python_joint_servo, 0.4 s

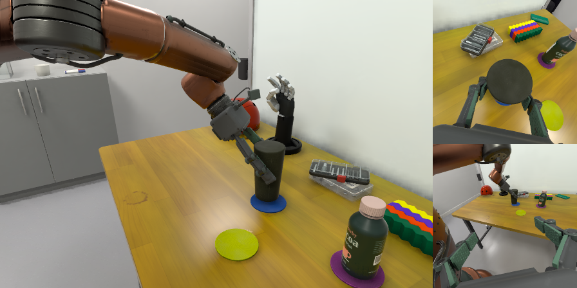R joints 19 34 10 142 -93 80 -24, 388 -70 253, 32 87 -38, 95 -28 14, 138. L joints 113 3 127 98 -54 -68 88, 689 448 89, 65 -1 -76, -2 -100 0, 67. Torso joints 280. Camera 759 -174 423, -29 87 -40, 95 30 -2
right.servo_j([0.336, 0.600, 0.179, 2.485, -1.632, 1.389, -0.426])
right.gripper.move(0.138)
left.servo_j([1.966, 0.052, 2.214, 1.714, -0.942, -1.184, 1.544])
left.gripper.move(0.067)
torso.move(0.280)

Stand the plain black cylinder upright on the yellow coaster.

right.servo_j([0.337, 0.600, 0.178, 2.485, -1.633, 1.389, -0.425])
left.servo_j([2.038, 0.026, 2.183, 1.749, -1.010, -1.204, 1.594])
left.gripper.move(0.058)
